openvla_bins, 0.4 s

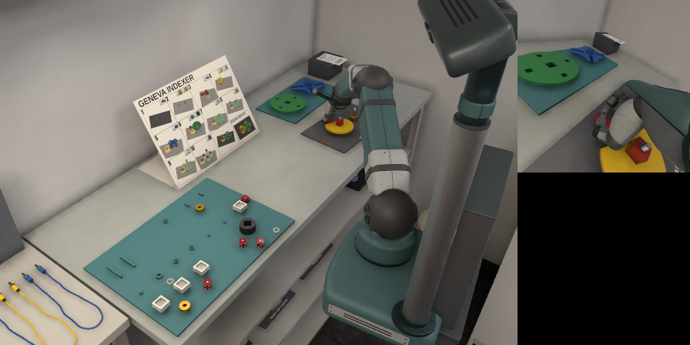R 247 -197 1824, -33 67 67, 41 -54 74, 1, tips 18 34 106, 19 56 108, 6 45 64. Base. Camera 960, -1 -80 -60

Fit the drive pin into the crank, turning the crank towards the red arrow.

115 138 114 128 125 125 0 128 128 128 128 128 128 128 128 128 128 128 128
